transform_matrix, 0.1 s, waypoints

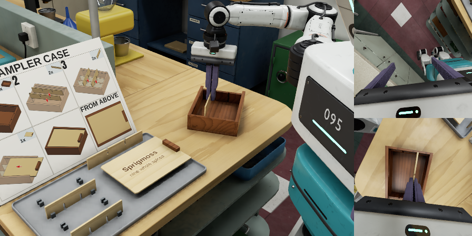R 171 -543 73, 0 0 -100, 88 -47 0, 3. L 248 278 331, 0 0 -100, 0 -100 0, 128. Base. Camera 526 456 638, -20 -83 -53, -97 23 1
right matrix: 0.474 0.880 0.003 0.171 0.880 -0.474 0.003 -0.543 0.004 0.001 -1.000 0.073; gripper: 0.003
left matrix: 1.000 0.000 0.000 0.248 0.000 -1.000 0.000 0.278 0.000 0.000 -1.000 0.331; gripper: 0.128
base: 0.000 0.000 0.000

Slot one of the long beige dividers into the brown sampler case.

right matrix: 0.484 0.875 0.007 0.171 0.875 -0.484 0.004 -0.540 0.007 0.004 -1.000 0.067; gripper: 0.000
